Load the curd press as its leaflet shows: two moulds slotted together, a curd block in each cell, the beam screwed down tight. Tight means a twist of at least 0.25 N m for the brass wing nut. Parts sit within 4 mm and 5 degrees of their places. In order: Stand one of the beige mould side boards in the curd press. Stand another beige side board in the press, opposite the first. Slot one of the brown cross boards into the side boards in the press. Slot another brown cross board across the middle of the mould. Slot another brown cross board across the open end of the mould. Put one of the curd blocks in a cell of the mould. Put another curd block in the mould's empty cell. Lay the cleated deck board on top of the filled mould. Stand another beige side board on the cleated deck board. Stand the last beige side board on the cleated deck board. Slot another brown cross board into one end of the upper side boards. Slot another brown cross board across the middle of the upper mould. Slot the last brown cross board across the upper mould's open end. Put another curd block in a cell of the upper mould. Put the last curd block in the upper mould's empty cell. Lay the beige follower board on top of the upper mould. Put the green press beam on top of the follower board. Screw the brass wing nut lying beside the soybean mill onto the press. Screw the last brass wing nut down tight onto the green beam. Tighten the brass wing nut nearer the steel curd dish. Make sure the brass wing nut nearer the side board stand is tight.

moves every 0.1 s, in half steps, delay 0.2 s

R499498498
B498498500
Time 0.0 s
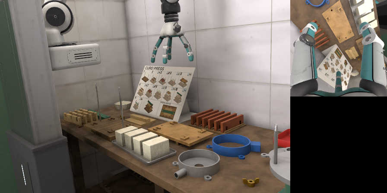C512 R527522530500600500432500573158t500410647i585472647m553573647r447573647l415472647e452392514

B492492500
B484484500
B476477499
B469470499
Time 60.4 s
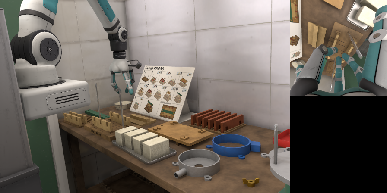C512 R468555549498600505400498490018t500483647i612464630m510514646r490514646l389464630e433420484

R625516499501558502500
R622520487499548502500
R621524479499538502500
R620528468499530502500
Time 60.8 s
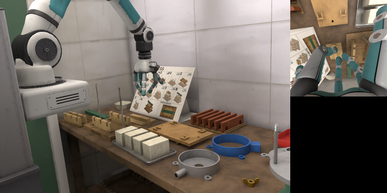C512 R498559551496600506411493544018t500483647i612463629m510514646r490514646l388464629e448428490

R617532461500522500500
R613534455500516500500
R611534455500514500500
R613534454500514500500
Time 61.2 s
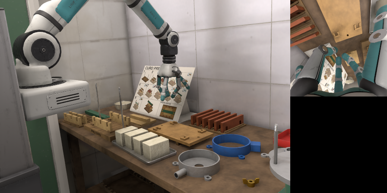C512 R521565546495600506421492561018t500483647i612463629m510514646r490514646l387464629e463438492

R613534454501512498500
R611534455501512498500
R611534455498514499500
R613534455498514499500
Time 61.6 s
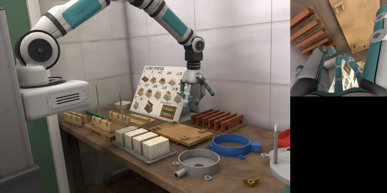C512 R549574535494600507429491570018t500483647i612463629m510514646r490514646l387464629e478451490

R608534456500514500500
R594530463500512500500
R575526470501510498500
R547524482501506498500
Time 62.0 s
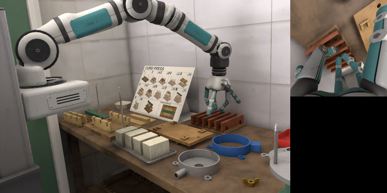C512 R574581525494600506437491577018t500483647i612463629m510514646r490514646l387464629e491471486

R519524491
R505514497
hold
hold
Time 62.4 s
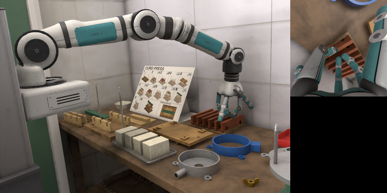C512 R582587522494600507439491579018t500483647i612463629m510514646r490514646l387464629e497488484

hold
R498498501
hold
R496506499
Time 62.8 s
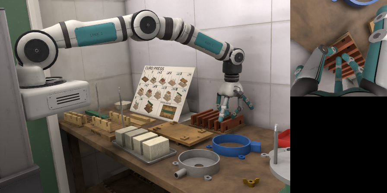C512 R583587522494600507439491579018t500483647i612463629m510514646r490514646l387464629e497488484

R496516501
R496526501501502498500
R498526501
R496520499
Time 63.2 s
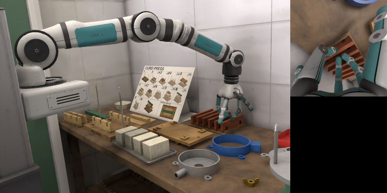C512 R582590522495600507439491579018t500483647i612463629m510514646r490514646l387464629e497490484

hold
hold
hold
hold
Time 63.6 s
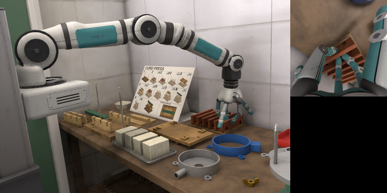C512 R582594522495600507440492579018t500483647i612463629m510514646r490514646l387464629e497492484

R498498499
R496498501
hold
hold
hold
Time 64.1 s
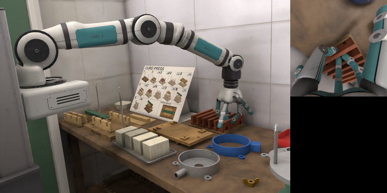C512 R582594522495600507440492579018t500483647i612463629m510514646r490514646l387464629e497492484

Rt500504500m498497500r502498500
Rt500506500m497496500r503497500
Rt500506500m497496500r503496500
Rt500501499r503496500
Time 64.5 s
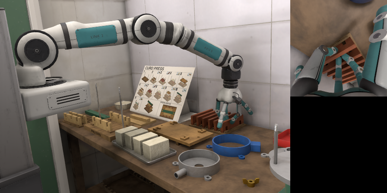C512 R582594523495600507440492579017t500483647i612463629m510514647r490514646l387464629e497491484

R498488499t500506497m498496498r502497498l500500501
R498472499t500514491i496501504m494490493r506491493l503501503
R492448500t500522486i494502505m490485489r509487489l506502505
R481422501t500522485i494502505m490485488r509485489l506502505
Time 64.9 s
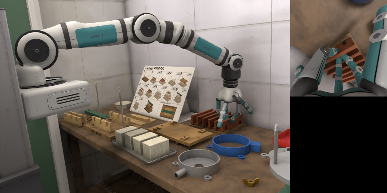C512 R582592523495600507440492579011t500486647i612463629m508511647r493511647l387464629e497491484

R461414505i494502505l506502505
R435428508t500521486i494502505m491485489l506502505
R418442512i494502505l506502505
R402444515i494502504m492485490l506502504
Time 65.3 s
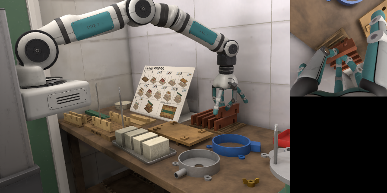C512 R576577524496600507440492580008t500488646i605466636m506510646r493510645l394466635e493475484

R391444517498500501500l506502504
R385444517l507502504
R383444516498498499500i496501502l507502504
R383444516i495502503l506502503
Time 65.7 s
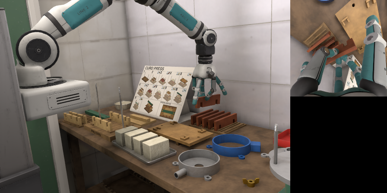C512 R555565527496600506440493580008t500488646i598468641m506510646r493510645l401468640e481452485

R382444518i495502503l505502503
R384444519498500501500i496502502m493484490l504501502
R385444517
R385444517i497501501r508485490
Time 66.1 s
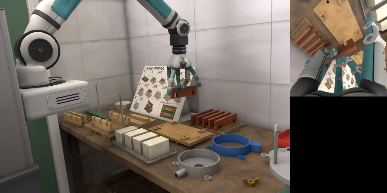C512 R532555530497600506439494579008t500488646i594469643m506510646r493510645l408470644e463433483

R385444517i497501501r507485490
R385446517498500501500
R387446517
R387452517
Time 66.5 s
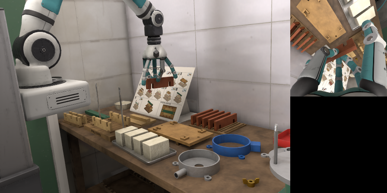C512 R504542535497600505439495579008t500488646i590471645m506510646r494510645l410471645e445422478

R387460517500500500500
R389478516
R393496517498498501500
R404522516
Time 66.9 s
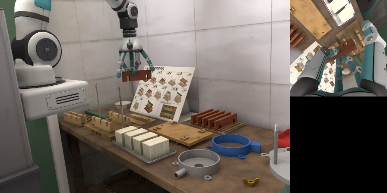C512 R479533539499600504440496580008t500488646i589471645m506510646r494510645l410471645e429415470

R417544514499500502500
R437562509
R457574506
R472578502m494484489r506485490
